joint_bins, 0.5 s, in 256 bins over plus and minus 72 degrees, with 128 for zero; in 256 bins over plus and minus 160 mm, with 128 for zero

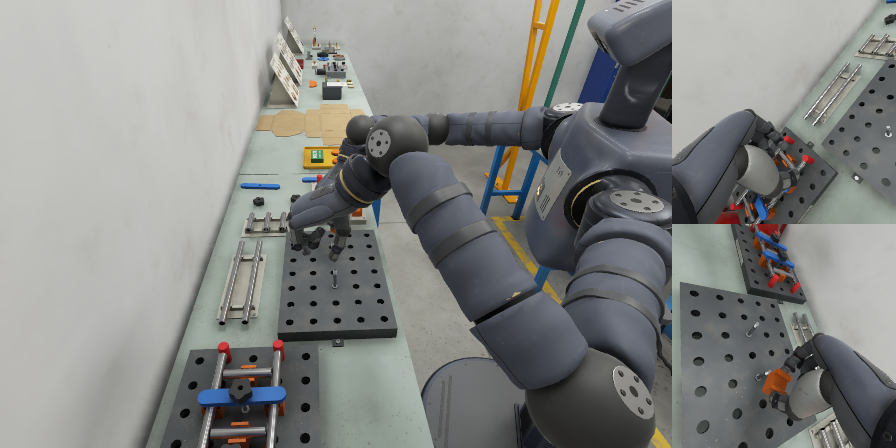R joints 76 18 -70 85 79 -67 -7, 560 52 992, 0 0 -100, 35 94 -1, 14, tips 15 27 124, 15 67 125, 6 45 62, -10 43 56, -22 42 51. L joints 84 73 -56 114 76 -88 38, 503 345 1135, 0 0 -100, -100 0 0, 17, tips 15 -25 125, 15 -69 125, 7 -43 75, -10 -40 66, -22 -39 60. Torso joints 689. Base. Camera 345 775 1504, 24 -79 -57, -95 -30 1

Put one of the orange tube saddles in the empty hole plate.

129 103 130 103 143 121 89 0 128 128 128 128 128 128 128 128 128 128 128 128 128 128 128 128 128 128 128 128 128 128 43 128 128 128 128 128 128 128 128 128 128 128 128 128 128 128 128 128 128 128
